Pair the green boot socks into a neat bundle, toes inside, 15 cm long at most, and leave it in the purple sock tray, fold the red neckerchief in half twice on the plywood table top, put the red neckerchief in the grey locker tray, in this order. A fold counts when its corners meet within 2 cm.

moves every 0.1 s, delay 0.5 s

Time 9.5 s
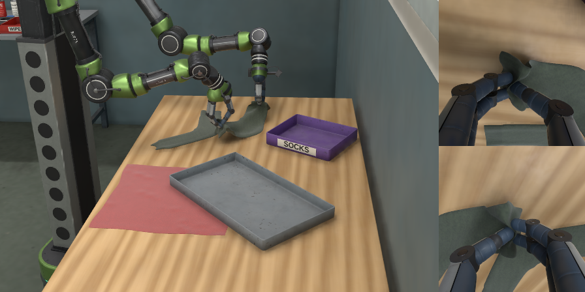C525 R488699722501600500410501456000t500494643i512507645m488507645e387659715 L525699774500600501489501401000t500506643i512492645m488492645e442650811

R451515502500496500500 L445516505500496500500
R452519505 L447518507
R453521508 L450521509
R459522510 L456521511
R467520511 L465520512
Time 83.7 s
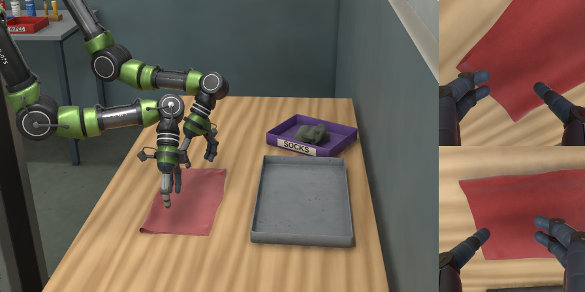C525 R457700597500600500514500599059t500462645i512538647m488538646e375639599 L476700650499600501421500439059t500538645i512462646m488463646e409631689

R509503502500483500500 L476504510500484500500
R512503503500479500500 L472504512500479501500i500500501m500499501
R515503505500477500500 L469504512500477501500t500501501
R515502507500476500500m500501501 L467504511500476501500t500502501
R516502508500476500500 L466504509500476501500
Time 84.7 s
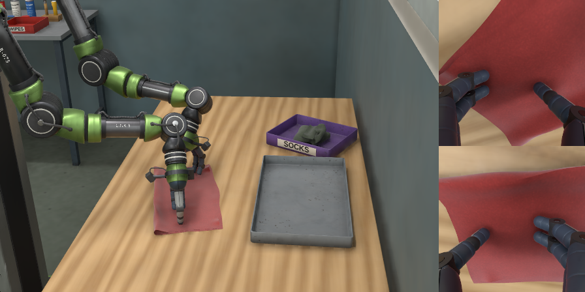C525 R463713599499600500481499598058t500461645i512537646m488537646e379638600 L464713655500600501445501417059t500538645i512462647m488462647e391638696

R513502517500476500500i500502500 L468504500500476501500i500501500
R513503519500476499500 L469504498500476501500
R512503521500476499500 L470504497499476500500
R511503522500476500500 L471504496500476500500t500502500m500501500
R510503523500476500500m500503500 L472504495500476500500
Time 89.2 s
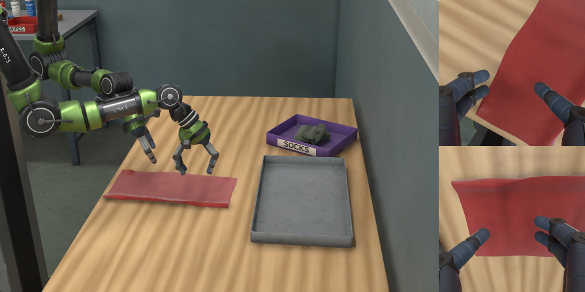C525 R473695628500600501401500515060t500461645i512538647m488538647e374639602 L440693657535592520521513403060t500539645i512462646m488462647e350639718

R479497487t500499500 L518473490527541475500
R479497488 L514474487528541476500
R478497488 L509476484528541476500
R478497488 L505478483528541477500
R478496489 L499482482528542477500
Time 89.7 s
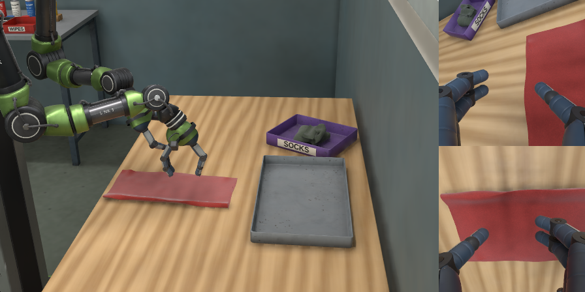C525 R465694624500600501401500515063t500459646i512539647m488540647e366641599 L455682660576563516477549416063t500541645i512460646m488460647e348638719

R478496489 L494485481529542478500
R478496490 L489489481529542479500
R479496491 L485493482530541479500
R479497492 L480498484530541480500
R480496492 L477502486530541480500
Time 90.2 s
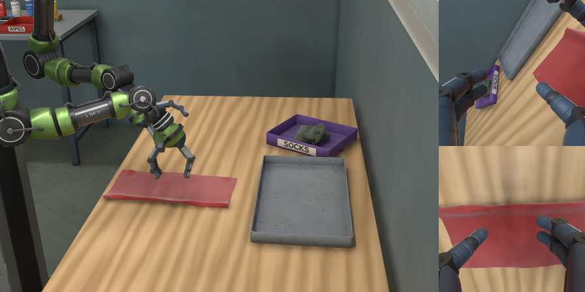C525 R456693618500600500401500516065t500458646i512540647m488541647e357642596 L461671654593533483463585463066t500542645i512459646m488459647e345638719

R480496493500501500500 L475507488531541481500
R479496495 L474510491531541481500
R479496497 L472514495532541482500
R479497498 L470516498532541483500
R480497500 L470518503533541483500
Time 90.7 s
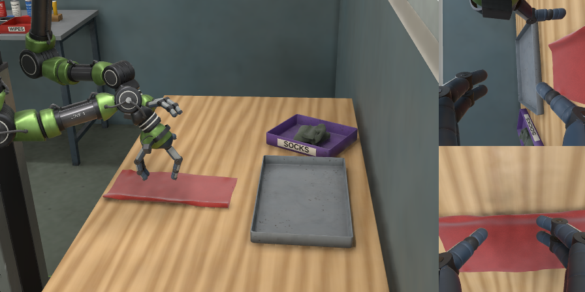C525 R447691614500600500401500516065t500458646i512540647m488541647e346642593 L456666644575524439490596526066t500542645i512459646m488459647e342637719

R481497502 L471519506533541484500
R481497505 L473520510533541484500
R481497507 L475520513534541485500
R482497508 L478520516534541486500
R483497510 L481519518535541486500
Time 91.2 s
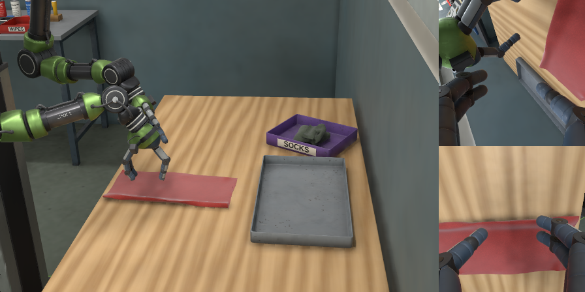C525 R439690611500600500401500517065t500458646i512540647m488541647e338641590 L444672640539543419538572557066t500542645i512459646m488459647e341637719

R484497513 L485517520535540487500
R484497516 L488515521535540488500
R485497519 L492511520535539489500
R486497520 L495507519534537489500
R487497521 L498503515530532491500
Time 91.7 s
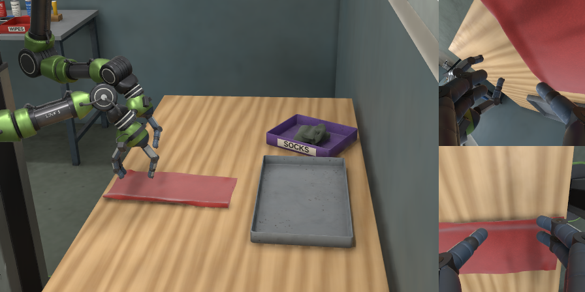C525 R431689614500600500401500517065t500458646i512540647m488541647e333640587 L433681646507576435582532547066t500542645i512459646m488459647e343637720

R490498519 L501500512525527493500
R493499514 L501499507516517495500
R497499507 L500499504508509498500
L500500502503503499500
hold
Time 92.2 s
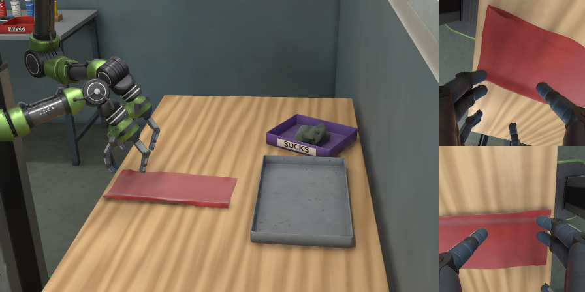C525 R426688620500600500401500517065t500458646i512540647m488541647e332639584 L428687654496597475600506507066t500542645i512459646m488459647e347638721

L499500500
hold
hold
R500512502 L501512501
R501525504 L502525502
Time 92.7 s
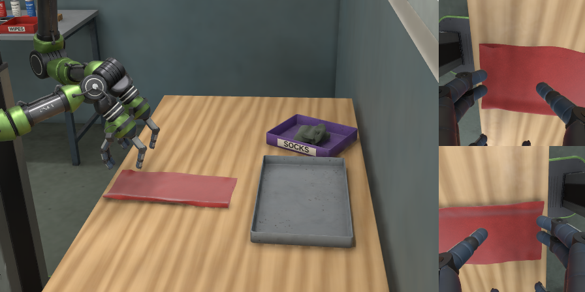C525 R423687625500600500401500517065t500458646i512540647m488541647e333639582 L429687658499600499599501483066t500542645i512459646m488459647e350639721

R503540506500501499500 L502540504
R505548506 L502548505
R506551505 L502550506
R505548504 L502547506
R503539503 L502539504
R500528502 L500529502
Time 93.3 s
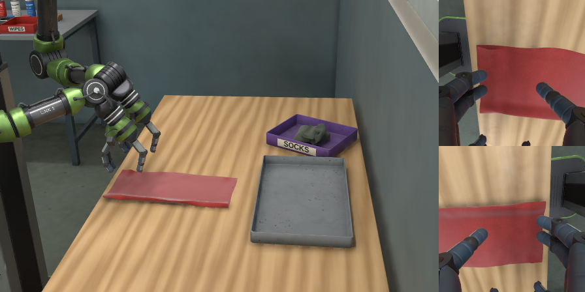C525 R423694626500600500401500517065t500458646i512540647m488541647e334639583 L429694658499600500599501483066t500542645i512459646m488459647e350638720

R494516502 L494517501
R487507502 L487508502
R479504503 L478504503500499500500
R473504503i500502501 L473504504
R473504503i500503501m500503501 L473504505i500497501
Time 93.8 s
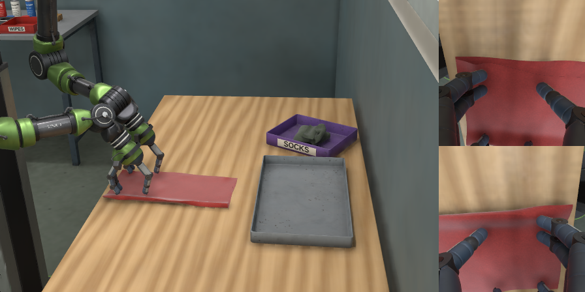C525 R425711627500600500402500518065t500458646i512540647m488541647e337640584 L430711660499600500599501483066t500542645i512459646m488459647e350639719

R475502502i500504501m500504501 L477502506500500499500m500496500
R480494503499498496500i500505501m500505501 L481494506499498496500i500496502m500496501
R483484504498496491500t500497500i500509501m500508501 L484484506499497491500t500503501i500492502m500492501
R481474504497496485500t500494500i500513500m500512500 L480475505498497485500t500506500i500488500m500490500
R476470504496498480500t500496500i500505500m500505500 L474470504497498480500t500504500i500495499m500496499
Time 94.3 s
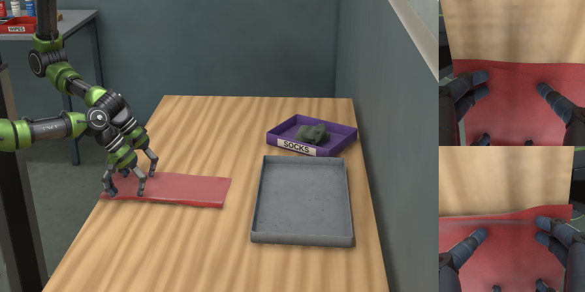C525 R418713629500600500402500518063t500458646i512538646m488538646e334639581 L423713661499600499599501484064t500542645i512461646m488462646e349637724

R471477505496500478500t500490500i500508500m500509500 L469476505496499478500t500510500i500491499m500491500
R470486506496500478500t500489500i500508500m500508500 L468485506496500477500t500511500i500492500m500491500
R473502506497500478500 L471501506496500477500t500509500
R478517505497500478500 L475517505496500478500
R486530503498500483500 L484529502496500483500
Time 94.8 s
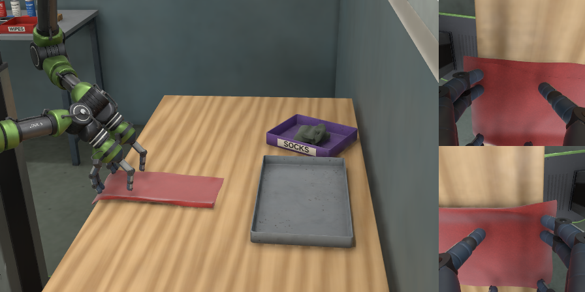C525 R412708630511599498402511514076t500454646i512548647m488548647e332637574 L416708662509600499599490487076t500546646i512453647m488453647e347635732

R494537501 L493535500
R504534499 L503533499
R511527497 L510527498
R518515497 L517516497
R521505496t500502500i500499500m500499500 L522506496t500498500i500502500m500502500
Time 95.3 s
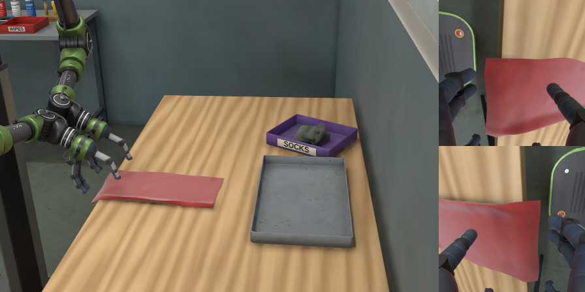C525 R401708632544589494411545513096t500443646i512556647m488556647e345635559 L404708664543590494589457488096t500557646i512444647m488444647e372631748

R517496497t500504500i500491500m500496500 L518496497t500495500i500504500m500505500
R509490498t500507500i500489500m500494500 L510490499t500493500i500506500m500507500
R499486500t500511500i500489500m500489500 L500486500t500488500i500511500m500512500
R493485501t500511500i500489500m500489500 L494485502t500488500i500511500m500512500
R490485501t500511500i500489500m500489500 L490485502t500488500i500511500m500512500
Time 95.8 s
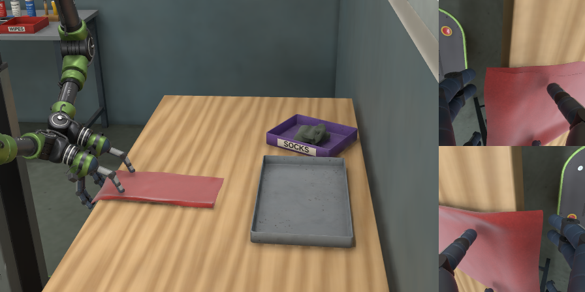C525 R406718631547588493413547513096t500443646i512556647m488556647e343637565 L409718663546589493588454489096t500557646i512444647m488444647e368633743

R489486501t500512500i500489500m500489500 L490486502t500488500i500512500m500512500
R491488501t500512500i500488500m500488500 L491489502t500488500i500512500m500512500
R492491500t500512500i500488500m500488500 L493492501t500488500i500512500m500512500
R494495500t500512500i500487500m500487500 L494495501t500488500i500512500m500512500
R494498501t500506500i500494500m500494500 L494497501t500494500i500506500m500505500
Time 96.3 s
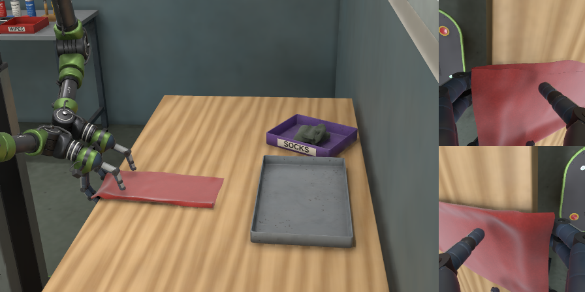C525 R407714631547588494413547513071t500455646i512542647m488544647e342636563 L410714664545589493588454489070t500544646i512456647m488457647e365632744

R494500501t500506500i500494500m500494500 L494500501t500494500i500506500m500505500
R494502501t500506500i500494500m500494500 L493502501t500494500i500506500m500505500
R495502501t500506500i500494500m500494500 Li500506500m500505500
Rt500506500i500494500m500494500 Lt500494500i500506500m500505500
Rt500506500i500494500m500494500 Lt500494500i500506500m500505500
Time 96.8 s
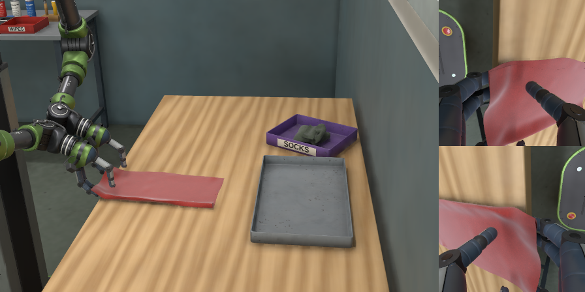C525 R403710631547588493413547513035t500473646i512524647m488527647e344635560 L407710664546589493588454489035t500526646i512473647m488475647e370631747

Rt500506500i500494500m500494500 L499500499t500494500i500506500m500505500
Rt500506499i500493499m500494499 Lt500494500i500506500m500505500
Rt500506499i500493499m500494499 Lt500494500i500506500m500505500
Rt500506500i500494500m500494500 Lt500494500i500506500m500505500
Ri500495500m500495500 Lt500494500i500506500m500505500
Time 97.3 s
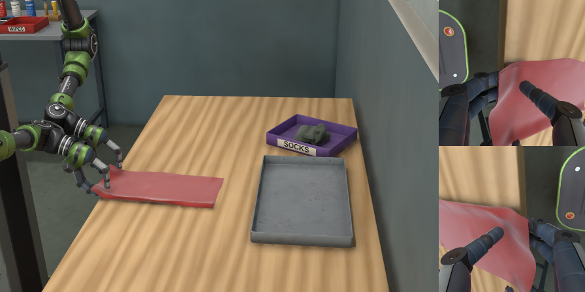C525 R401710631547588494413547513019t500481646i512517647m488519647e345635560 L405710664546589493588454489020t500518646i512481647m488481647e372631746

Rt500504500i500495500m500495500 Lt500494500i500506500m500506500
Rt500505500i500494500m500494500 Lt500494500i500506500m500506500
R500500500t500505500i500494500m500495500 Lt500494499i500507499m500507499
Rt500506500m500494500 Lt500497498i500509498m500508498
Rt500504498i500495498m500497499 Li500505498m500506499
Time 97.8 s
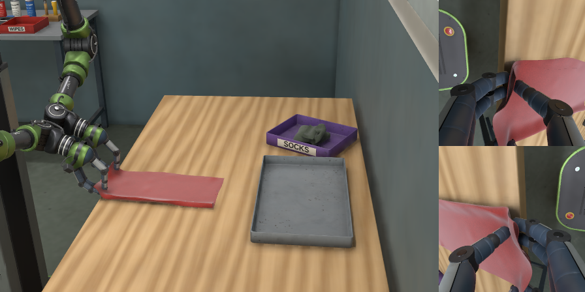C525 R401710631547588493413547513002t500490645i512508647m488511647e345635560 L405710664545589493588454489003t500509646i512490647m488488647e372631746

Rt500510496i500490496m500493497 Lt500490496i500508496m500507497
Rt500515493i500487494m500489495 Lt500484493i500511494m500510495
Rt500517491i500485493m500487494 Lt500480491i500514493m500513494
hold
hold
hold
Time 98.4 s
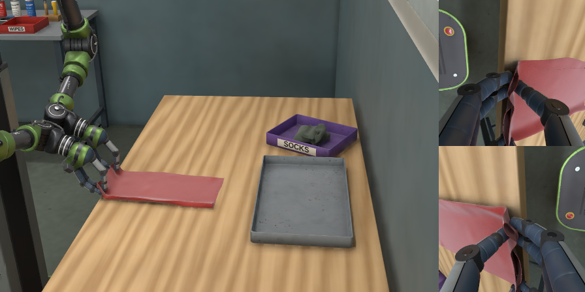C525 R401710632547588494413547513000t500492647i512505649m488506648e345635560 L405710664545589493588454489000t500509647i512493649m488492648e372631746

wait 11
R505490499 L505490499
R511480498 L512481498501501501500
R519469497501501504500 L521469496501501504500
R525462495502501508500 L527462494502501508500
R532458494503502512500 L534459493503501511500
R537458492504502513500 L540459491503502513500
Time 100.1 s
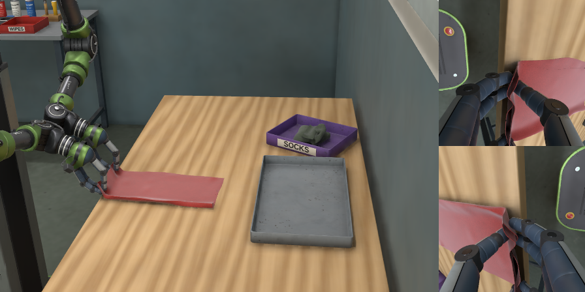C525 R402710632547588493413547513000t500493646i512504648m488505647e345635560 L405710664545589493588454489000t500507647i512492648m488491648e372631746

R543461491504502514500 L545462490503502514500
R547465491504501514500 L549466489503502514500
R551470490503501515500 L552471489503502515500
R553476489503501515500 L555477490503503515500
R555483489503502516500 L557484490503503516500
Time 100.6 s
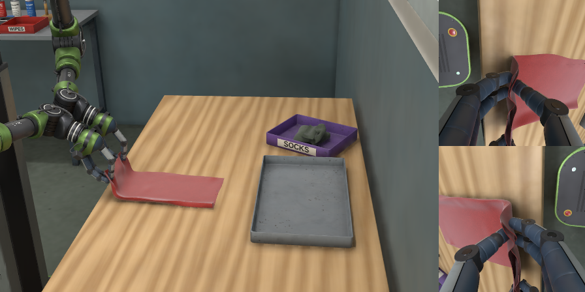C525 R411697630537593495408537515000t500493646i512505648m488505647e333634563 L415697662536593495592464486000t500507647i512492648m488491648e353631745

R555490489503502516500 L558491490503503516500
R556496489503502516500 L558497489503503517500
R555502488503502516500 L558503488503502517500
R554509488503502516500 L556509488503502516500
R552515489502502516500 L554515488503502515500
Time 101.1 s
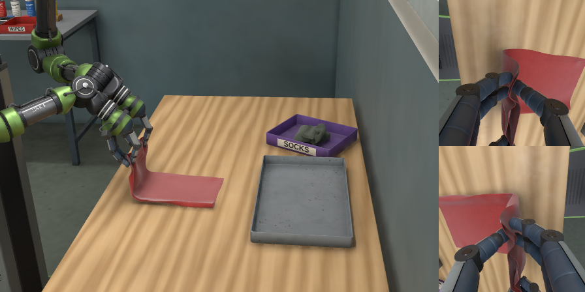C525 R428685627518598498403518519000t500493646i512505648m488505647e333639580 L433686659516599498597483484000t500507647i512492648m488491648e348637725

R549520490502501515500 L550520490503502515500
R544522490502501513500 L546523491502502513500
R536522492501501509500 L538523493501501509500
R527520494501502505500 L529520494500501505500
R516513497 L517513497
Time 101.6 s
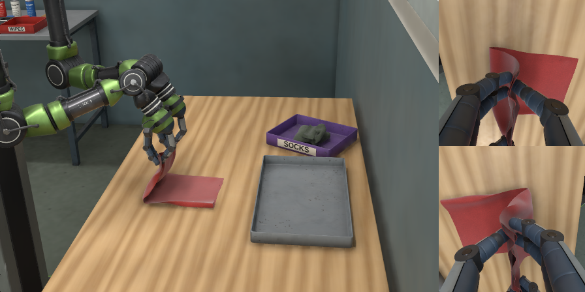C525 R451684623494600502403493522000t500493646i512505648m488505647e357642596 L457685655492600501598508480000t500507647i512492648m488491648e371642702

hold
hold
hold
hold
hold
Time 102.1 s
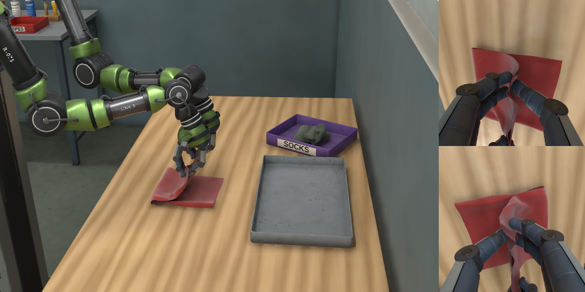C525 R469694620475597505406475523000t500493646i512505648m488505647e383636602 L476695651474596504594526478000t500506647i512492648m488491648e396636690

hold
hold
hold
hold
hold
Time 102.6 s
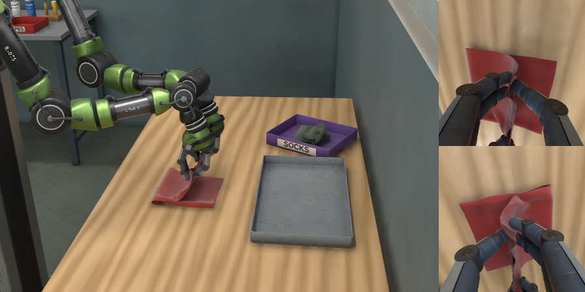C525 R470695620476597505406475524000t500493646i512505648m488505647e383636602 L477696651474597504594526478000t500506647i512492648m488491648e397636690

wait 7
R502508498500499502500 L503508498501500502500
R506517495500499504500 L506516497501499504500
R511525493501498507500 L511524495502499506500
R515527492501498508500 L514526495502498507500
R518526492501498509500 L517525494502498508500
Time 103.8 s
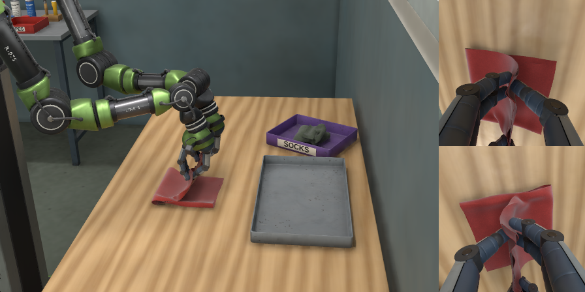C525 R471695620476597505406475524000t500493646i512505648m488505647e383636602 L477696651474597504594526478000t500506647i512492648m488491648e397636690

R519523493501498509500 L518522494502498509500
R520518494501498507500 L520517495501498507500
R518513495 L519512495
R513507496501499502500 L513506497500499502500
hold
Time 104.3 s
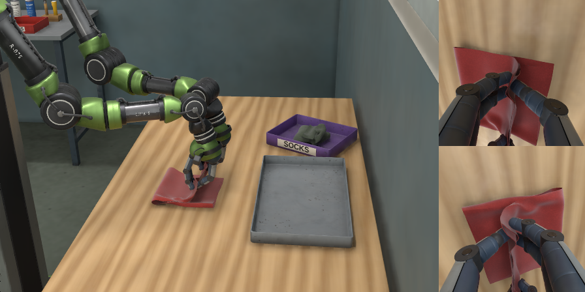C525 R475704618467594505408466521000t500493646i512504648m488505647e394631603 L482705649466594505592534480000t500506647i512492648m488491648e407631685

hold
hold
hold
hold
hold
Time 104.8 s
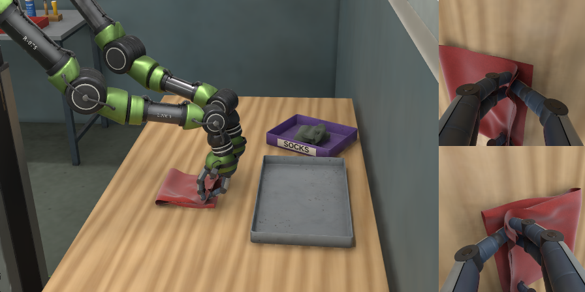C525 R482710616459591505411459519000t500493646i512504648m488505647e408623604 L489710648459591505589541482000t500506647i512492648m488491648e421621680

hold
L499499501
hold
hold
hold
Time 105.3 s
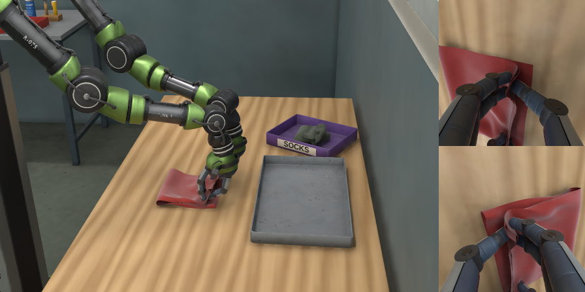C525 R482710616460591506411459519000t500493646i512504648m488505647e408622604 L489710648459591505589541482000t500506647i512492648m488491648e421621680

Rt500514493i500488494m500489495 Lt500485492i500513494m500512494
Rt500505496i500497496m500498497 Lt500495496i500504497m500504497
Rt500494499i500508498m500507499 Lt500506498i500495498m500496498
Rt500490500i500511499m500510500 Lt500510499i500492499m500493499
Rt500489500i500512500m500511500 Lt500511500i500491500m500492500
Rt500493500i500507500m500506500 Lt500507500i500494500m500495500
Rt500498500i500502500 Lt500502500i500498500
hold
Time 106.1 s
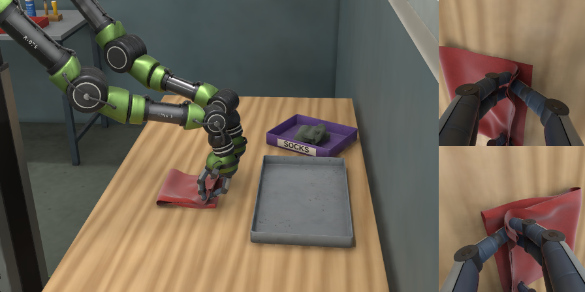C525 R482710616460591505411459519000t500493645i512506647m488507646e408622604 L489710648459591505589541482000t500508645i512492647m488491647e421621680

R502498500t500495500i500506500m500506500 L502497500t500506500i500494500m500494500
R508495499i500506500 L508495499t500506500
R514492498t500492500i500508500m500508500 L514493498t500508500i500492500m500492500
R517491497t500492500i500508500m500508500 L517492498t500508500i500492500m500492500
R515487497 L515487498500500499500
R510481497499500499500 L509479499t500503500
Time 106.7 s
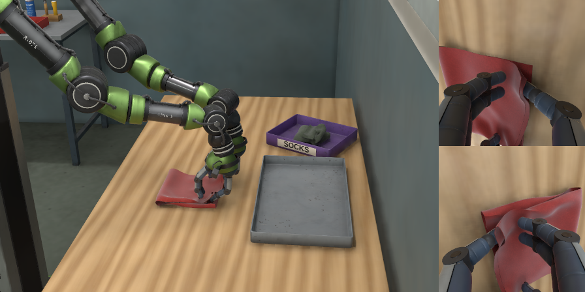C525 R482710616460591505411459519016t500483646i512516646m488516646e408622604 L489710648459591505589541482017t500517645i512484647m488484646e421622680

R501475499499500495500 L501473501499500495500
R492472502498500490500 L491471502498500490500
R481473504497500485500 L482472504498500485500
R472474506497500481500 L473473504497500482500
R464476507497500480500 L465475506497500480500
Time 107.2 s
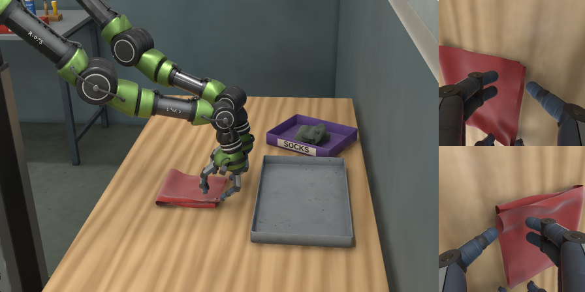C525 R488707615460591506411459519038t500472646i512527646m488527646e415617604 L495707647459591505589541482039t500529645i512473647m488473646e427616678

R457478508497500481500 L458478506497500481500
R455481508497500483500 L456481507497500482500
R458485507497500485500 L458485507497501485500
R467490506498500489500 L466489506498501489500
R480494504 L478494504
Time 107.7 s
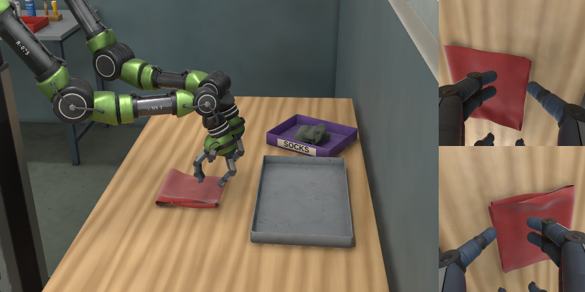C525 R484696616477597503405477520039t500471646i512528646m488528646e398629603 L490696648476597503595524481040t500529645i512472647m488472646e411629684

hold
hold
R500500500500500500500
R499500500
hold
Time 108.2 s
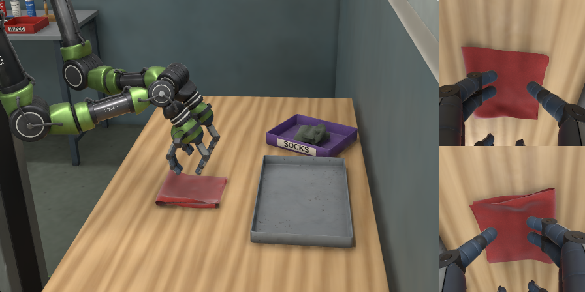C525 R468689618500600500402500520039t500471646i512528646m488528646e368640599 L474689650499600500598501480040t500529645i512472647m488472646e382640695

hold
L498499500
R498500501 L498499500
hold
hold
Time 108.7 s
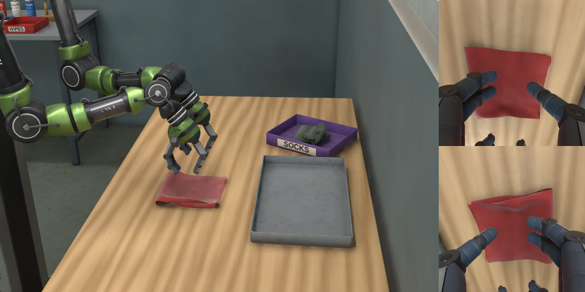C525 R468690618500600500402500520039t500471646i512528646m488528646e367640599 L474689650499600500598501480040t500529645i512472647m488472646e382640696

R498499500 L499499500
hold
hold
R497510500500499500500t500497500i500503500m500503500 L497510501500498499500t500503500i500497500m500497500
R496521499500498500500t500496500i500504500m500504500 L494522502500497499500t500505500i500496500m500496500
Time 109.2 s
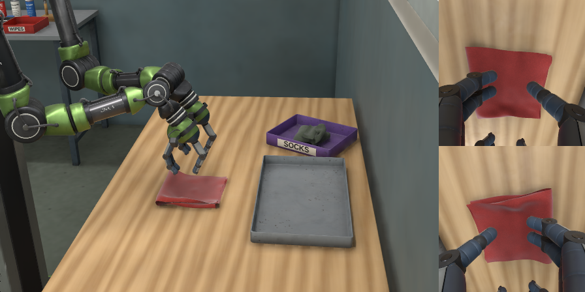C525 R467690619500600500402500520039t500471646i512528646m488528646e367640599 L473689650499600500598501480040t500529645i512472647m488472646e381640696

R495536499500496500500t500488500i500512500m500512500 L490536504500496500500t500513500i500488500m500488500
R495543499500495500500t500489500i500511500m500511500 L489543504499495500500i500489500m500489500
R495546500501495500500 L490545503499495500500
R496543500501496499500m500504500 L492542502499496500500
R497535500 L495534501
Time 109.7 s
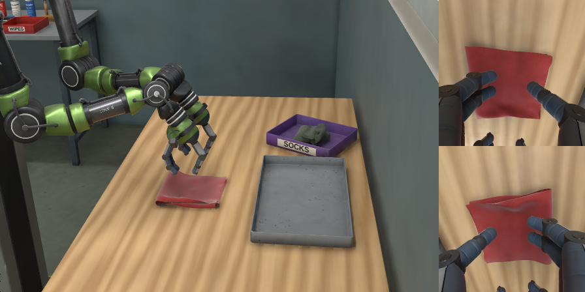C525 R467691619500600500402500520042t500470646i512529647m488529646e367640599 L473691650500600500598500481042t500530645i512471647m488471646e381640696

R497526500 L496526501
R492514501 L491515501
R485506503 L484507503
R474503504 L474503504
R465503505i500502501 L466504506i500498500
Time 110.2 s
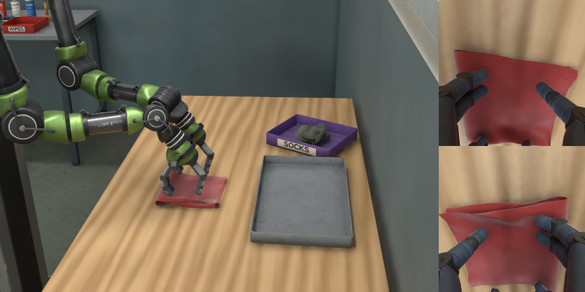C525 R465709618500600500401500514064t500459646i512540647m488540647e365641598 L469708651499600499599500487065t500542645i512460647m488460646e379641697

R458504506i500503501m500502501 L458503508m500498501
R453505506 L453503509
R450504506i500504501m500503501 L451502509i500496501m500497501
R449504506i500505501m500504501 L451502508m500496501
R449504506m500505501 L451502508i500496501m500495501
